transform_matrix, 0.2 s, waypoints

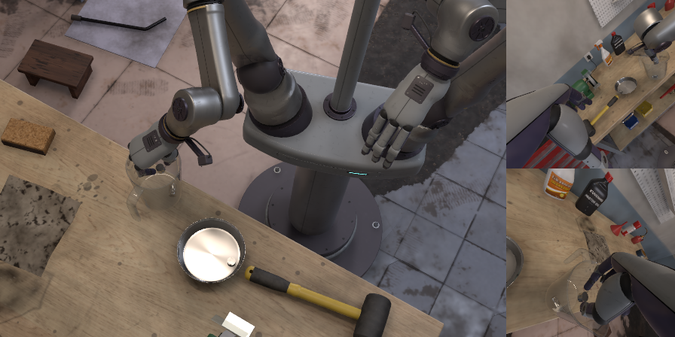R 346 -372 131, -23 0 -97, 53 -84 -12, 3, tips 16 31 136, 24 69 138, 6 32 79, -11 28 71. L 287 81 365, 0 0 -100, -90 45 0, 106, tips 17 12 136, 28 -115 137, 5 -116 138, -18 -116 134. Camera 938 -63 1419, -44 -7 -90, -21 98 2
right matrix: 0.812 0.535 -0.234 0.346 0.549 -0.836 -0.004 -0.372 -0.198 -0.125 -0.972 0.131; gripper: 0.003; thumb: 0.016 0.031 0.136; index: 0.024 0.069 0.138; middle: 0.006 0.032 0.079; ring: -0.011 0.028 0.071
left matrix: -0.446 -0.895 0.000 0.287 -0.895 0.446 -0.001 0.081 0.001 0.000 -1.000 0.365; gripper: 0.106; thumb: 0.017 0.012 0.136; index: 0.028 -0.115 0.137; middle: 0.005 -0.116 0.138; ring: -0.018 -0.116 0.134

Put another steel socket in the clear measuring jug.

right matrix: 0.812 0.535 -0.231 0.346 0.549 -0.836 -0.006 -0.372 -0.197 -0.122 -0.973 0.111; gripper: 0.000; thumb: 0.018 0.043 0.133; index: 0.023 0.058 0.134; middle: 0.005 0.032 0.078; ring: -0.011 0.027 0.071
left matrix: -0.446 -0.895 0.000 0.287 -0.895 0.446 0.000 0.081 0.000 0.000 -1.000 0.365
